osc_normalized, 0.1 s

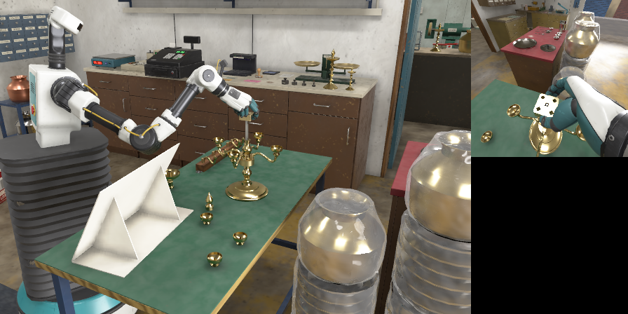R 608 -540 330, 47 28 -84, 50 -86 -1, 44, tips 14 18 124, 23 76 125, 6 77 125, -10 43 56, -22 41 51. Base. Camera -235 -1754 740, 51 78 -37, 84 -55 -1

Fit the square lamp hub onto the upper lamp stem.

[0.003, -0.005, -0.050, 0.000, 0.000, 0.000, 0.40, 0.000, 0.000, 0.000, 0.000, 0.000, 0.000, 0.000, 0.000, 0.000, 0.000, 0.000, 0.000, 0.000, 0.000, 0.000, 0.000, 0.000, 0.000]
